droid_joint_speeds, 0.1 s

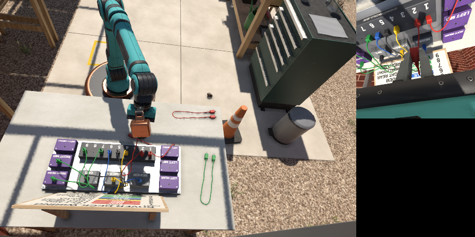R joints -31 7 83 -12 66 29, 735 348 1061, 44 3 -90, -8 100 -1, 16. Camera 1151 457 1889, -53 4 -85, -15 98 14

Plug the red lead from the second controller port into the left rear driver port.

[-0.30, 0.26, -0.27, -1.00, -0.32, 1.09, 1.00]
